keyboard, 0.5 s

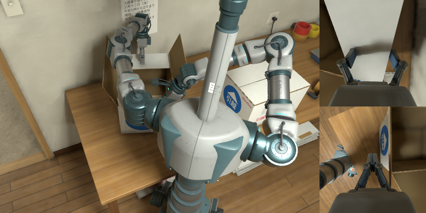R 27 899 796, -47 88 7, -5 -10 99, 0. L -71 999 1219, 0 98 -22, -6 22 97, 85. Base. Camera 1218, 2 75 66, 100 -3 0

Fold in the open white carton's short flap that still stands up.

R> a2 w25 L> x2
